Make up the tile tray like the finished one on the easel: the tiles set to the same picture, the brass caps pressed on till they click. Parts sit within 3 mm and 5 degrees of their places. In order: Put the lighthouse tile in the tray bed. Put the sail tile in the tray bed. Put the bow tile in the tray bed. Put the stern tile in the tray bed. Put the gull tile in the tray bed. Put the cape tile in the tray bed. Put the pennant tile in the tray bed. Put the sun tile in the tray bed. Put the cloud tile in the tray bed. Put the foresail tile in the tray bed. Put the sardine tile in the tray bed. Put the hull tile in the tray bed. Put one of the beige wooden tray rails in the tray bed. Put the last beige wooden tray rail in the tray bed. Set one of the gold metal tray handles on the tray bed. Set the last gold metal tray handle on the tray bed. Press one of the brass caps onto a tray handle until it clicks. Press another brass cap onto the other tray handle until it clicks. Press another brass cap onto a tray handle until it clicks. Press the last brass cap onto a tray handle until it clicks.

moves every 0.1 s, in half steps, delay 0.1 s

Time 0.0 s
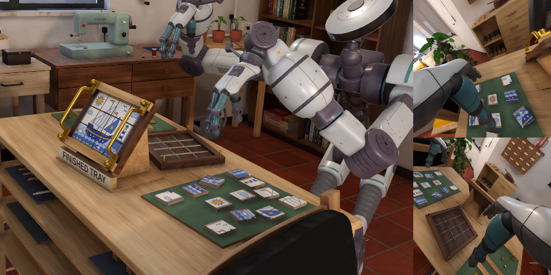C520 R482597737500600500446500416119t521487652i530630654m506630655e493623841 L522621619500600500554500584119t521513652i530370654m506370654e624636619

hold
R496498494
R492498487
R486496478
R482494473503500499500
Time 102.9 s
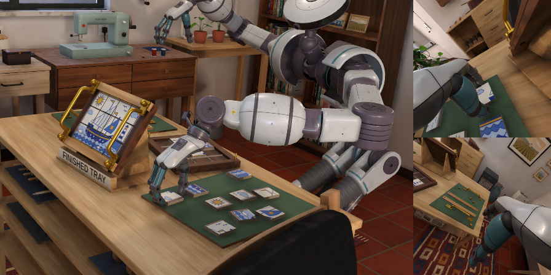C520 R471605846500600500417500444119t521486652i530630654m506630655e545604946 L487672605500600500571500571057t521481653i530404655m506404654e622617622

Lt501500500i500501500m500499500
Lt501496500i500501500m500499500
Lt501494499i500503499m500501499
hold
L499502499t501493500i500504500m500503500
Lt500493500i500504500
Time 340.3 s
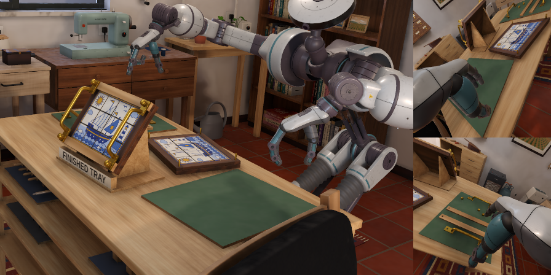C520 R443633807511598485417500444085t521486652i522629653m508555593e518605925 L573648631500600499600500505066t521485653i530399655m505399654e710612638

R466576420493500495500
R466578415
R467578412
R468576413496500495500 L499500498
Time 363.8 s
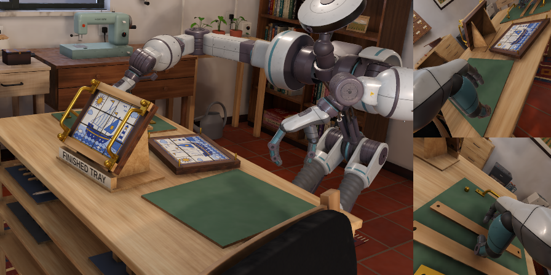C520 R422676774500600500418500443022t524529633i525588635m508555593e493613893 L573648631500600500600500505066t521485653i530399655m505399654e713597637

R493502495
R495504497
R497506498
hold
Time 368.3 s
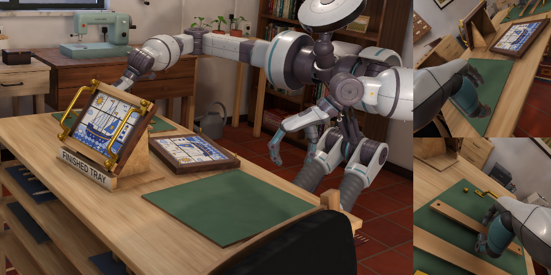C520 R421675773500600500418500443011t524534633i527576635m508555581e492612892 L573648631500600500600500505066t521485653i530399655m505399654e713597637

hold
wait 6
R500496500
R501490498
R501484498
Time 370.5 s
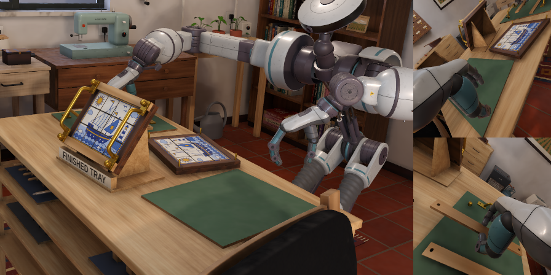C520 R428664761500600500417500445011t524534633i527576635m508555581e487609886 L573648631500600500600500505066t521485653i530399655m505399654e713597637

R536500442e474496460 Le501500498
R539498437502504501500
R545502436
R544498433499504502500
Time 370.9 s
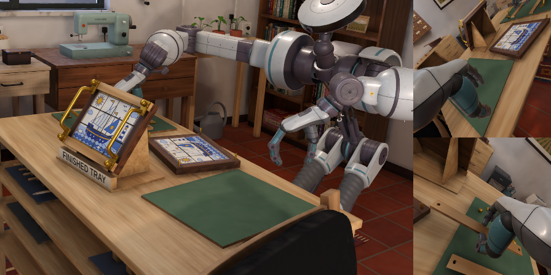C520 R436664748499600500415499447011t524534633i527576635m508555581e481608876 L573648631500600500600500505066t521485653i530399655m505399654e713597637

R544500433
R546500432499504502500
R546500432e472492436
R544500431502504501500e471492430
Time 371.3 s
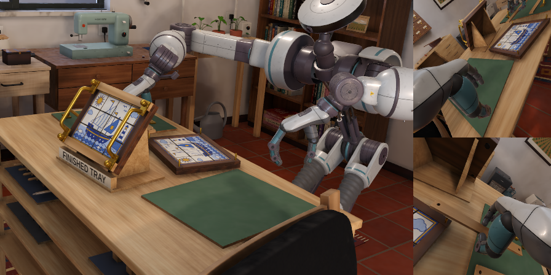C520 R446664734498600499414498450011t524534633i527576635m508555581e475605864 L573648631500600500600500505066t521485653i530399655m505399654e713597637

R542500429e472492424
R543498428500504500500e475488424
R544502431e478490423
R543502435499504502500e481490426
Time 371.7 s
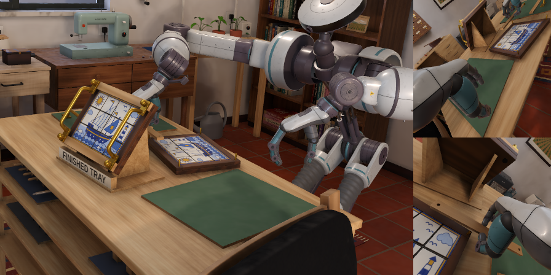C520 R454664720498600500412498452011t524534633i527576635m508555581e471604851 L573648631500600500600500505066t521485653i530399655m505399654e713597637

R540500436499504502500e484492425
R540496433500504500500e486488422
R540500433500504500500e489492419
R538500439e492494424
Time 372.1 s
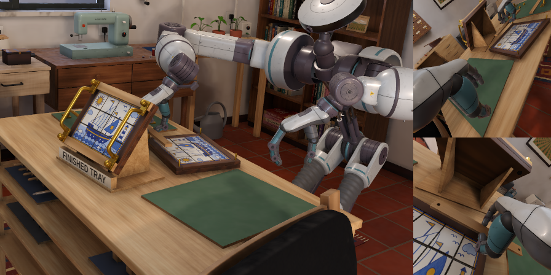C520 R464664704498600500411498455011t524534633i527576635m508555581e467601831 L573648631500600500600500505066t521485653i530399655m505399654e713596637

R535502447500502500500e494496435
R531498453499502502500e497498442
R526498460499502502500
R523498465
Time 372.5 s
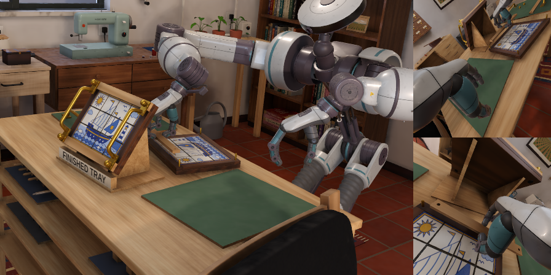C520 R471664694497600500410497456011t524534633i527576635m508555581e466600818 L573649631500600500600500505066t521485653i530399655m505399654e712598637

R517498468
R516500474
R511502481500502500500
R506502487
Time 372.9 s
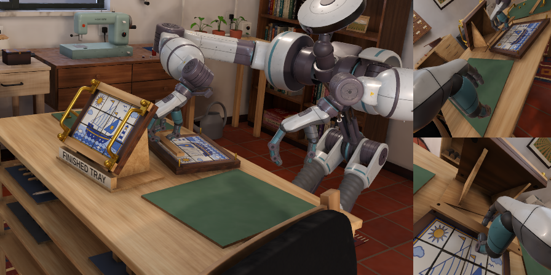C520 R474664688497600500410497457011t524534633i527576635m508555581e466599811 L573648631500600500600500505066t521485653i530399655m505399654e713598637

R503504492
R502504497
R503504500
R500504500
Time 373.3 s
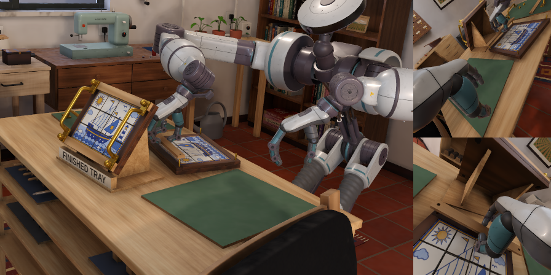C520 R474665687497600500410497457011t524534633i527576635m508555581e466599810 L573648631500600500600500505066t521485653i530399655m505399654e713598637

R500502500
hold
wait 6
R499500502
R498500503
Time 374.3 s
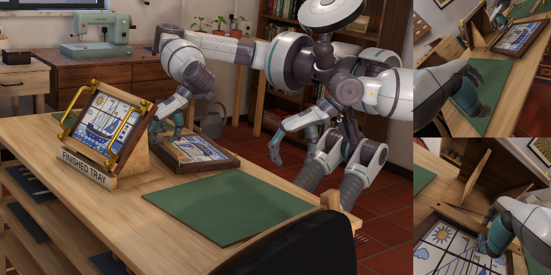C520 R474665687497600500410497457011t524534633i527576635m508555581e466599810 L573648631500600500600500505066t521485653i530399655m505399654e713598637

hold
R498502499
R500504497
R500504500
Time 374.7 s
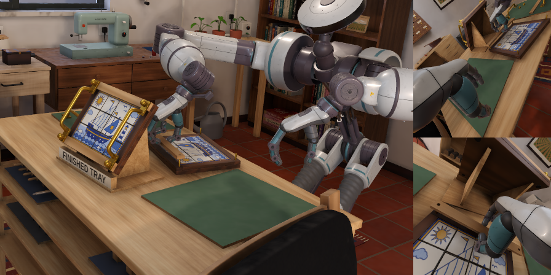C520 R474665687497600500410497457011t524534633i527576635m508555581e466600810 L573648631500600500600500505066t521485653i530399655m505399654e713598637

R500504500
R500504500
R500504500
R500504500
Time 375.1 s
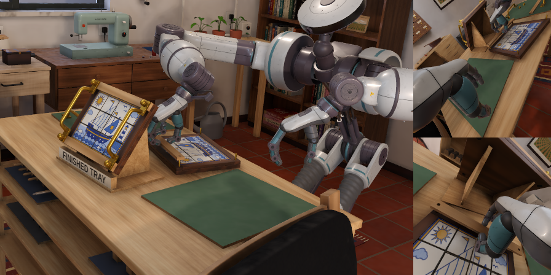C520 R474666687497600500410497457011t524534633i527576635m508555581e466600810 L573648631500600500600500505066t521485653i530399655m505399654e713598637

hold
R502504501
hold
R500504500
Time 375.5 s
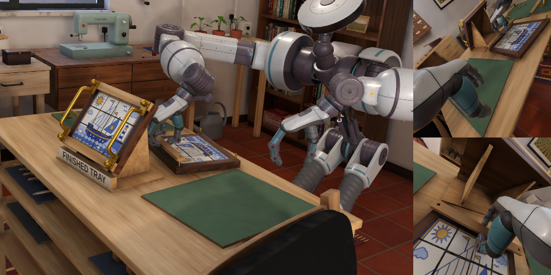C520 R474667688497600500410497457011t524534633i527576635m508555581e466600810 L573648631500600500600500505066t521485653i530399655m505399654e713598637

hold
hold
hold
hold
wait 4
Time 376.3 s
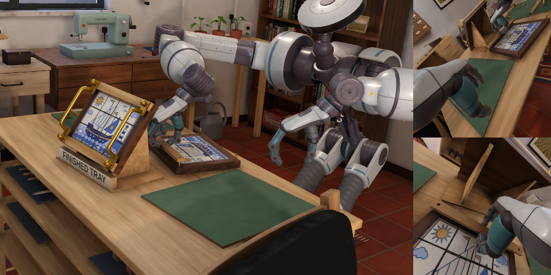C520 R474667687497600500410497457011t524534633i527576635m508555581e466600810 L573648631500600500600500505066t521485653i530399655m505399654e713598637

R500502500
hold
R500506500502498501500
R500506500
R500508500500500500500
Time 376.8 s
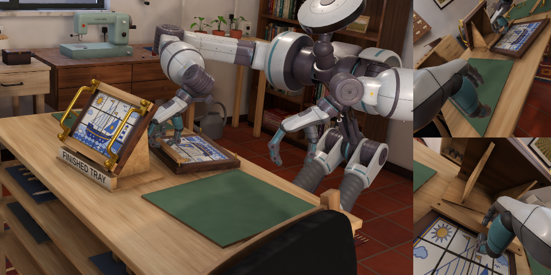C520 R474668687496600500410497456011t524534633i527576635m508555581e466600810 L573648631500600500600500505066t521485653i530399655m505399654e713598637

R500508500e499512502
R500510500
R500510500
R502508501
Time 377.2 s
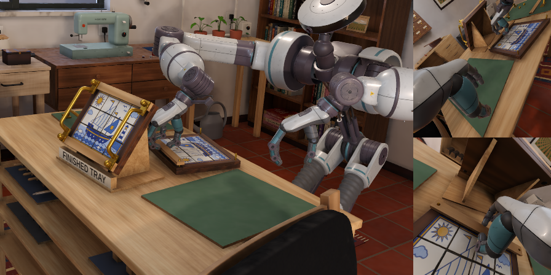C520 R474671687497600500410497457011t524534633i527576635m508555581e466602809 L573648631500600500600500505066t521485653i530399655m505399654e713597637

R503506500
R500506500
R500506500
hold
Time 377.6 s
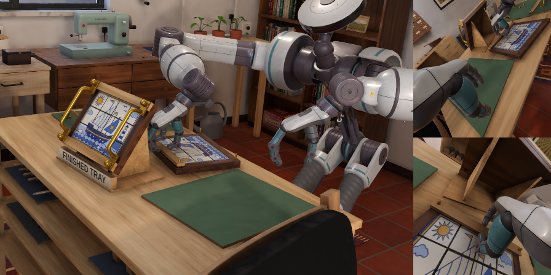C520 R474672687497600500410497457011t524534633i527576635m508555581e466603809 L573648631500600500600500505066t521485653i530399655m505399654e713597637

hold
Rt501501500i500496498
hold
R500500500i500497499
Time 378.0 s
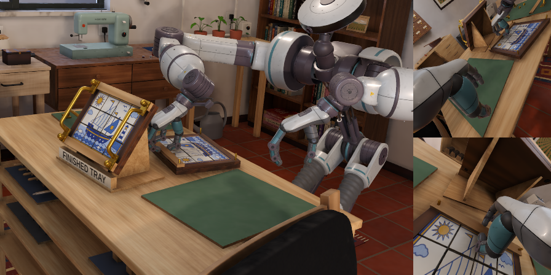C520 R474672687497600500410497457011t525534634i526576635m508555581e466603809 L573648631500600500600500505066t521485653i530399655m505399654e713597637

Rt500500499i501499499
Ri501500500
Rt499499499i500501500
Rt500499500
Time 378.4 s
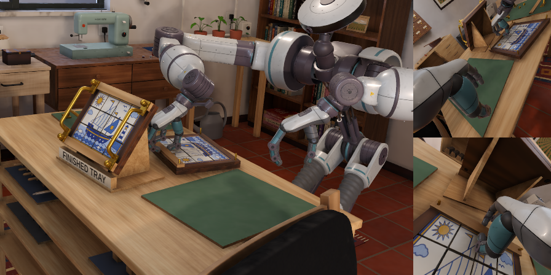C520 R474672687497600500410497457012t524534633i527577636m508555581e466603809 L573648631500600500600500505066t521485653i530399655m505399654e713597637

Rt500498500i500501500
Rt500496501i500503500
Rt500494500i499509499m500499503
Rt500496500m500499507
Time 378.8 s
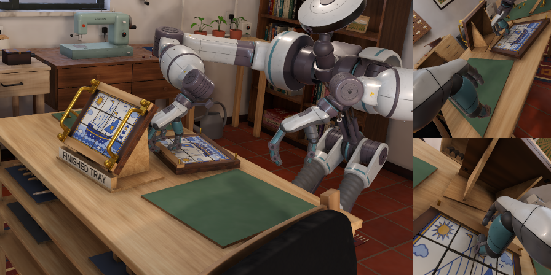C520 R474672687497600500410497457017t524530634i527580635m508555581e466603809 L573648631500600500600500505066t521485653i530399655m505399654e713597637

Rt500499500i499505500m500499509
Rt500502500m500500507
Rm500501504
Rm500501502
